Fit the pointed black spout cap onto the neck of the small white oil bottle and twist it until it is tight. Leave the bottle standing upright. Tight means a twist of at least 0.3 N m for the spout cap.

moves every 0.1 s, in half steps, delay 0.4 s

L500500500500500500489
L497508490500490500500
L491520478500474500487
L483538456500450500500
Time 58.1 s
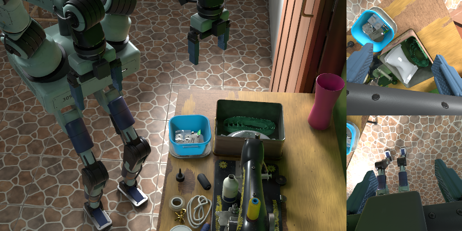C545 R457688452500600500422500438094e399636499 L525698506500600500578500563094e494636574

L477554437500426500489
L473566423500410500500
L470572416500400500489
L468574413500396500500
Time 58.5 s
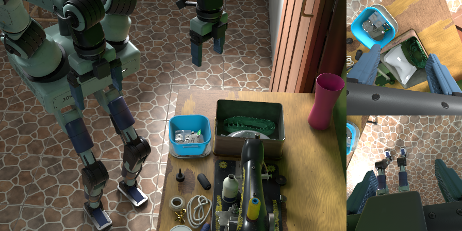C545 R458688452500600500422500438094e399636499 L525701504500600500572500570073e494637573

L468576413498396499489
L468576413498396499500
L468576413498396499500
L469576411500394500500
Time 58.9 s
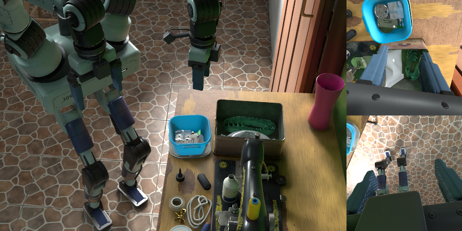C545 R458688452500600500422500438094e399636499 L520712490500600501523500597051e494642561

L469576411500394500500
L468576413500396500500
L470574416499398497500
L473570423499406497500
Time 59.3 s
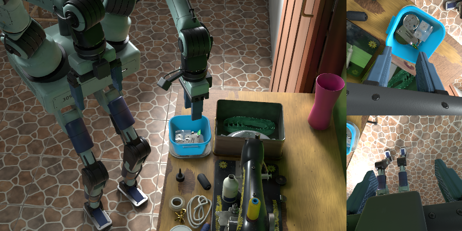C545 R458688452500600500422500438094e399636499 L514726474500600500458500591040e490651545

L476562433498416499500
L481552449498432499500
L488544466500448500500
L494532481500466500500
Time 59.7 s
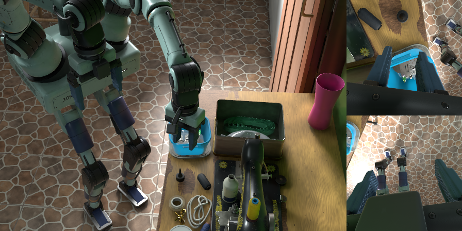C545 R458688452500600500422500438094e399636499 L508740458500600501412500547040e484666529

hold
L501504498498494499500
hold
L500498500
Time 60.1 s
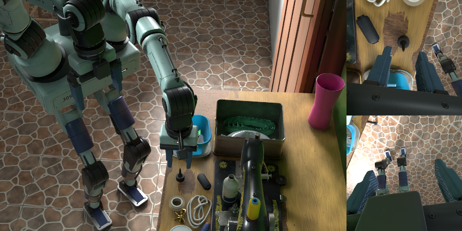C545 R458688452500600500422500438094e399636499 L505750450500600501400500507040e481684521

hold
L500512500
L504530501
L503548503
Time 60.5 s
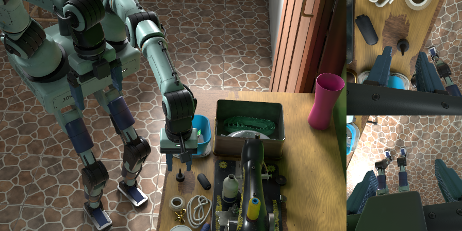C545 R458688452500600500422500438094e399636499 L505751449500600500400500502040e480686520

L503556503
L502550501
L502540501
L500524500
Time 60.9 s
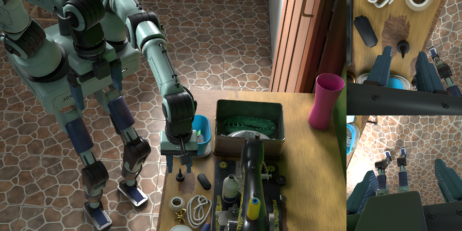C545 R457688452500600500422500438094e399636499 L505754449500600500400500502040e481687520

L500512500500500500470
hold
hold
hold
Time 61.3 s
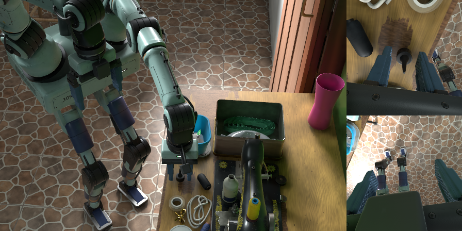C545 R458688452500600500422500438094e399636499 L505763450500600500400500502040e481690519

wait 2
R500500500500500500491
R511512498498496499500 L500486500
R530530493499492497490 L500466500
R558558486492484493500 L503442503500498500500
R584582478486476487490 L509430511500494500500
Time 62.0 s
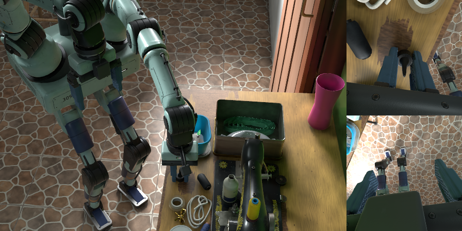C545 R458688452500600500422500438094e399636499 L505763450500600500400500502023e481691519

R602598473475470475500 L519422530500490500500
R616606470468466464491 L533414551500488500500
R620606469462464451500 L544404570500486500500
R627606469460466444500 L551398581502484501500
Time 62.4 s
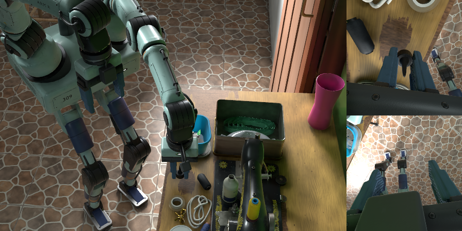C545 R462692451502600498425500434075e402637497 L505758450500600500400500502023e481688520

R624602470459470440500 L550396583502484501500
R625602473462472437500 L551398581502486501500
R623598474468476438500 L547406573500486500500
R618598477473478444500 L541418565502488501500
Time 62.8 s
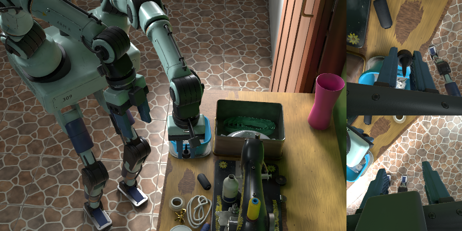C545 R482711445523596483440500420056e407641495 L511743457500600499400500495023e483671526

R606590479479480455500 L534434554502490501500
R592582483486482468500 L526448543502492501500
R573566483493486478500 L518466527
R555552487496490488500
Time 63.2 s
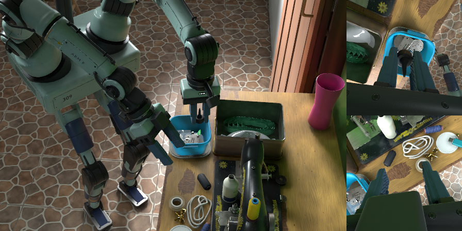C545 R505730440559575470455500411056e413648488 L520724472500600499401500486023e486655538

R535534491498494493500 L503496503
R518516496499496497500
hold
hold
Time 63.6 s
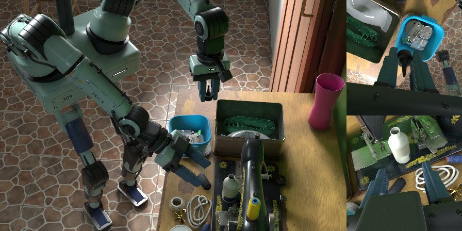C545 R522746437577557472466500406056e424666479 L525714480500600500402500480023e487649545

hold
R503502497500500500503
R517508493
R535516489500500500495
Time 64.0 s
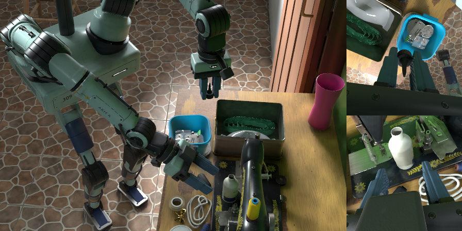C545 R527750436580554474469500405056e425674476 L525713481500600500402500480023e487649545

R551522486
R556522483
R549516485
R536508487
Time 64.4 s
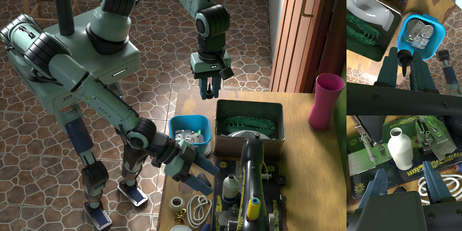C545 R528750435580554474469500405059e425675475 L525713481500600500402500480023e487649545

R520502492
R510500497
hold
hold
